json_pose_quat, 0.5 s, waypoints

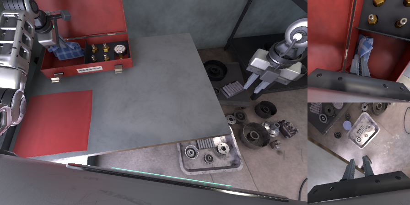R 445 -279 87, -1 0 -100, -39 -92 0, 24. L 572 457 79, 39 11 -91, -87 -29 -41, 4. Base. Head 8 60. Camera 106 9 496, 50 7 -87, 14 -99 0
{"right": {"position": [0.445, -0.279, 0.087], "rotation": [0.000, 0.980, -0.201, -0.004], "gripper": 0.024}, "left": {"position": [0.572, 0.457, 0.079], "rotation": [0.163, -0.794, 0.571, -0.128], "gripper": 0.004}, "base": [0.000, 0.000, 0.000], "head": [0.138, 1.047]}

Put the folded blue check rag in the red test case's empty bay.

{"right": {"position": [0.446, -0.280, 0.087], "rotation": [0.001, 0.980, -0.197, -0.004]}, "left": {"position": [0.533, 0.446, 0.039], "rotation": [0.109, -0.805, 0.578, -0.084], "gripper": 0.001}}
